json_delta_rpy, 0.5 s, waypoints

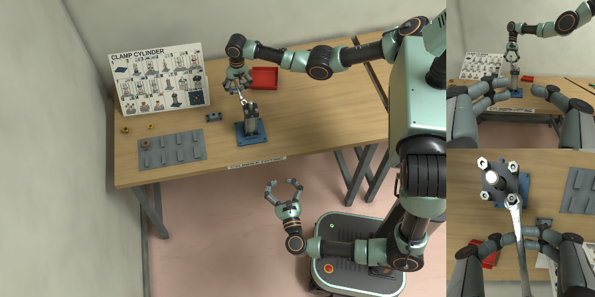R 655 -306 1059, 2 7 -100, 88 47 5, 8, tips 0 -15 131, 12 10 130, -12 11 130. L 422 95 1080, 37 -92 11, -93 -37 0, 29, tips 0 24 129, 12 -23 131, -12 -23 131. Base. Camera 371 761 2317, 19 -52 -84, -97 -21 -9

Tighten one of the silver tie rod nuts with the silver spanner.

{"right": {"position": {"x": -0.7, "y": -0.9, "z": 1.3}, "rotation": {"roll": 0.3, "pitch": 0.2, "yaw": 0.3}, "grip": 0.00, "thumb": {"thumb_x": 0.0, "thumb_y": 11.0, "thumb_z": -9.0}, "index": {"index_x": 0.0, "index_y": -5.0, "index_z": -3.0}, "middle": {"middle_x": 0.0, "middle_y": -7.2, "middle_z": -3.3}}, "left": {"position": {"x": -0.1, "y": 0.0, "z": -0.3}, "rotation": {"roll": 0.2, "pitch": 0.0, "yaw": 0.0}, "thumb": {"thumb_x": 0.0, "thumb_y": 0.7, "thumb_z": 0.2}, "index": {"index_x": 0.0, "index_y": -0.2, "index_z": -0.4}, "middle": {"middle_x": 0.0, "middle_y": 0.1, "middle_z": -0.4}}, "base": {"forward": 0.5, "left": 0.1, "turn_left": 0.0}}
